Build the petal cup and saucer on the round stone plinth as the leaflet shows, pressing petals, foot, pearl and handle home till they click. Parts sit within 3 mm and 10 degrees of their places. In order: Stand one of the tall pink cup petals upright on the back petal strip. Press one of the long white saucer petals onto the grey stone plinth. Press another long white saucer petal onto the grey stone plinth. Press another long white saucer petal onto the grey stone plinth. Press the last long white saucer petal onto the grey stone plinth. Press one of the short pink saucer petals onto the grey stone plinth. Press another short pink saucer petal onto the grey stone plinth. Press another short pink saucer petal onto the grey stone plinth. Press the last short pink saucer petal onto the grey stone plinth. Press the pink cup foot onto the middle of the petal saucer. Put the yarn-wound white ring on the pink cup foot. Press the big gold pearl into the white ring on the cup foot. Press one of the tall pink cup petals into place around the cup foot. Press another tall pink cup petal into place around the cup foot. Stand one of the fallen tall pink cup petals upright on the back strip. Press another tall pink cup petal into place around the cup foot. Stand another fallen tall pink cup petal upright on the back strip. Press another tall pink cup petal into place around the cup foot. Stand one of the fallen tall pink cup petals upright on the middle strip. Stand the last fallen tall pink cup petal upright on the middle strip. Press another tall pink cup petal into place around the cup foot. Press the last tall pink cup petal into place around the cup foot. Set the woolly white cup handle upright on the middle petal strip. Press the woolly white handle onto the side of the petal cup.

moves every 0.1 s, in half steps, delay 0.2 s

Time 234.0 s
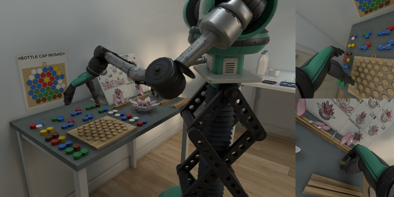C518 R514608597500600500425499566003t515533624i516559625m507545567r490541559l478540554e610531559 L433575467501600500600499500096t515512623i521394624m504394625r487393622l472396602e512533402

R499492498
R499484496
R495476488e505492503
R493470479499502498500e506494501
R488464466500504500500e504504489
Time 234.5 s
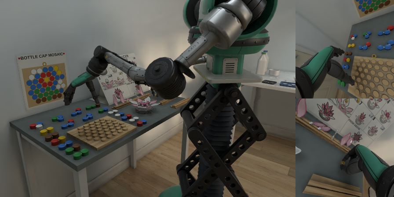C518 R513605596500600500425499566003t515533624i516559625m507545567r490541559l478540554e610530560 L433575467501600500600499500096t515512623i521394624m504394625r487393622l472396602e512533402

R485462453500508500500e501516476
R478460438500514500500e495528465
R472458425500516500500e486536457
R467456410500520500500e475544451
